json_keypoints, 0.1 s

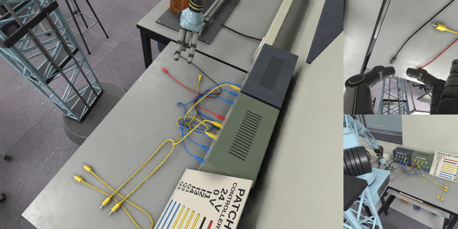R 613 218 87, -16 -18 -97, 32 -94 12, 25, tips 0 -25 158, 30 125 157, 0 23 160, -30 125 157. Camera 811 -469 712, -15 44 -89, 93 37 3
{"arm": {"points": [631.5, 239.2, 204.1, 605.6, 239.5, 84.8, 620.1, 196.9, 90.1], "thumb": [0.0, -25.5, 157.7], "index": [30.3, 124.8, 156.9], "middle": [0.0, 23.2, 160.0], "ring": [-30.3, 124.7, 157.0]}}

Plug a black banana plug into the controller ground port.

{"arm": {"points": [626.2, 237.5, 179.8, 603.2, 243.3, 60.0, 607.3, 198.6, 65.6], "thumb": [0.0, -26.0, 157.7], "index": [30.3, 124.3, 157.8], "middle": [0.0, 23.4, 160.0], "ring": [-30.3, 125.2, 157.0]}}
